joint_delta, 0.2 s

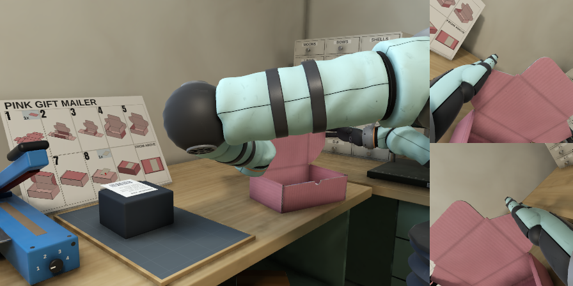R joints 29 25 -21 113 26 -39 119, 570 -62 969, 39 92 -4, 92 -39 -9, 24, tips 46 87 62, 23 120 82, 4 129 85. L joints 60 71 -71 112 127 31 28, 575 140 965, 34 -94 -4, -93 -34 10, 25, tips 46 -87 62, 22 -120 82, 4 -129 85. Torso joints 206. Base. Camera -162 688 1118, 86 -48 -17, -49 -87 1

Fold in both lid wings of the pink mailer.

R503497496497502501500499t500500500i498498503m500500500 L500497500500499497501499t500500500i500502502m500500500 B500500500
